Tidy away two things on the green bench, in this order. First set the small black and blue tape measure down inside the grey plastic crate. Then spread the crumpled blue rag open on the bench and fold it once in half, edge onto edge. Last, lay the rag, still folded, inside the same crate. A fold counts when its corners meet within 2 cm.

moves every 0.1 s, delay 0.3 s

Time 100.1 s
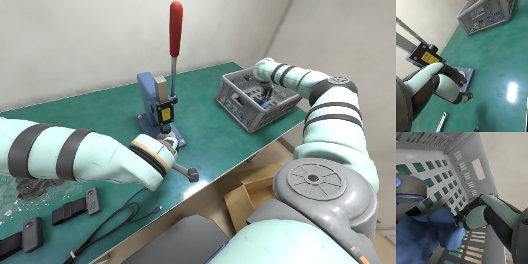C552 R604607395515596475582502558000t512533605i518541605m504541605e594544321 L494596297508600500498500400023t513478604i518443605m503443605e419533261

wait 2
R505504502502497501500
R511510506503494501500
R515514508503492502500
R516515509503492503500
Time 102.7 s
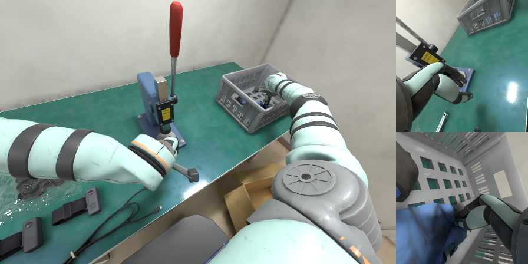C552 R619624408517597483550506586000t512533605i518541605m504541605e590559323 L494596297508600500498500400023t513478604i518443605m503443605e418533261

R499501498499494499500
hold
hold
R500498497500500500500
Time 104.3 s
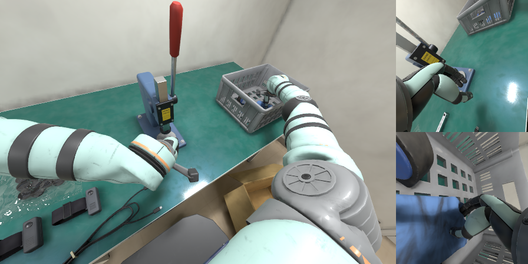C552 R620625409523596482532510594040t513514604i517568604m503564605e587562324 L494596297508600500498500400023t513478604i518443605m503443605e418533261

R499496497
R498487496501502500500i500499501
R497476495502504501500
R496469494503505502500i499501500
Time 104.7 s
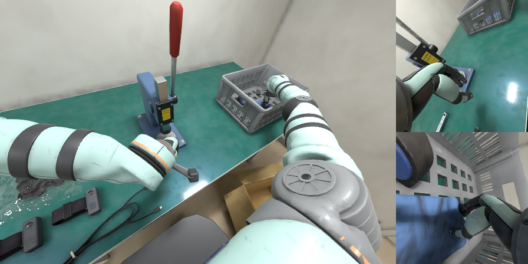C552 R620625409523596482532510594038t513514604i518564605m503564605e587562324 L494596297508600500498500400023t513478604i518443605m503443605e418533261

R495465493503505502500
R492459491503504502500
R489454489504503502500
R487451488504503503500
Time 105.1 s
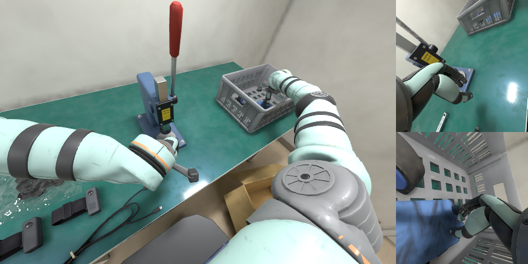C552 R619617408521596484536508593037t512514604i518563606m503565605e594555321 L494596297508600500498500400023t513478604i518443605m503443605e418533261

R487450488504503504500
R487452489504503503500
R488455489503502503500
R491465491502502502500
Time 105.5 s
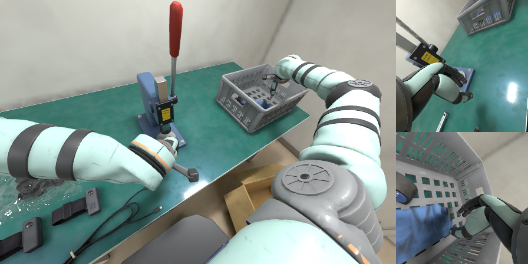C552 R614599404517598488541503591038t512514604i517564605m503565605e602540314 L494596297508600500498500400023t513478604i518443605m503443605e418533261

R494475494501501502500
R497487497
R499494498
hold
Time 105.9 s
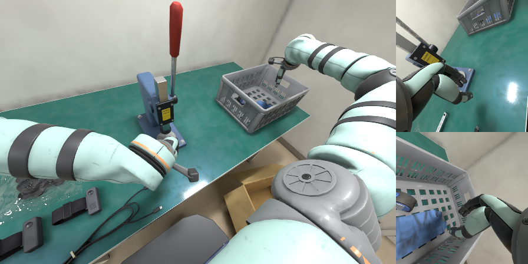C552 R609581401514599493544500590038t512514604i517564605m503565605e605530309 L494596297508600500498500400023t513478604i518443605m503443605e418533261

hold
R495493488500498502500t500497500i500503500m500503500
R490488477500495504500t500492500i500509500m500509500
R486483468499492506500t500486500i500514500m500514500
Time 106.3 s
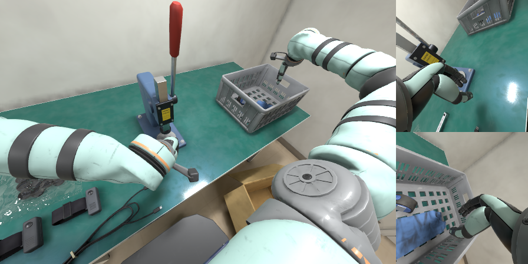C552 R609578400512599493544501590038t512514604i517564605m503565605e606529308 L494597297508600500498500400023t513478604i518443605m503443605e418533261

R483481464499490507500t500483500i500517500m500517500
R486484469499492507500t500483499i500514500m500517500e506481476
R490488479498495505500
R495494489498497503500i500505499
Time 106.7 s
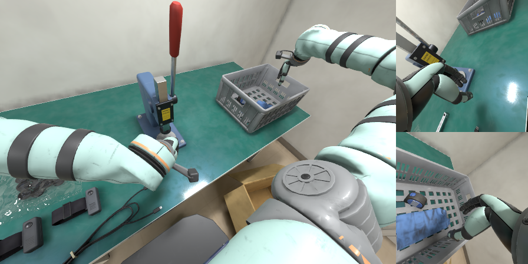C552 R604573390507600494536503593058t512504605i517575606m503575605e608521300 L494596297508600500498500400023t513478604i518443605m503443605e418533261

hold
hold
R499497498
hold
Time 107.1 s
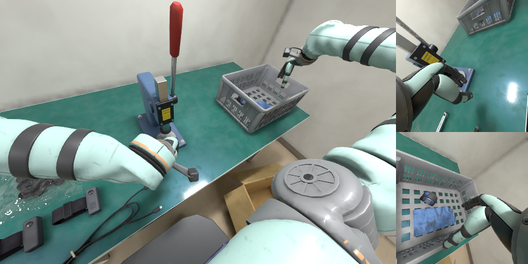C552 R600570383502600493529507596080t512490603i517588605m503589605e610514292 L494597298508600500498500400023t513478604i518443605m503443605e418533261

hold
hold
hold
hold
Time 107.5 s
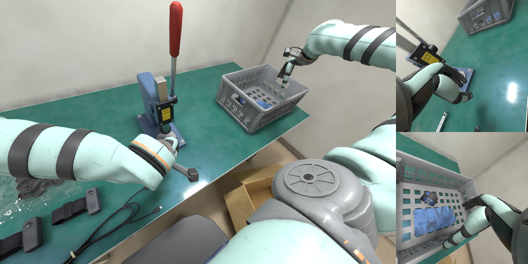C552 R600570383501600492529507596080t512490603i517589604m503589605e610514291 L494596297508600500498500400023t513478604i518443605m503443605e418533261

hold
hold
hold
hold
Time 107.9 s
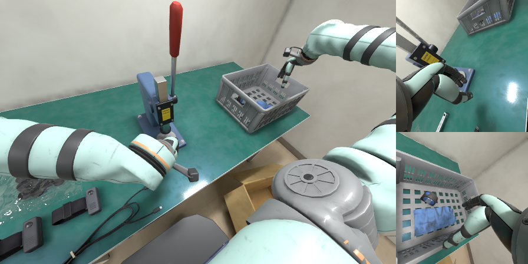C552 R600570383501600492529507596080t512490603i517589604m503589605e610514291 L494596297508600500498500400023t513478604i518443605m503443605e418533261

hold
hold
hold
hold
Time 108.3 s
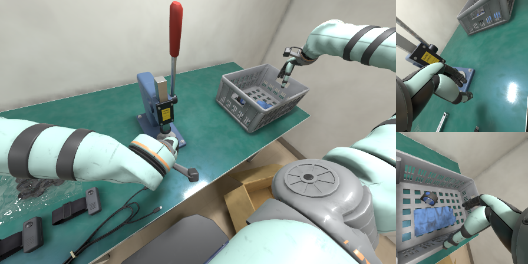C552 R600570383501600492529507596080t512490603i517589604m503589605e610514291 L494596297508600500498500400023t513478604i518443605m503443605e418533261

done
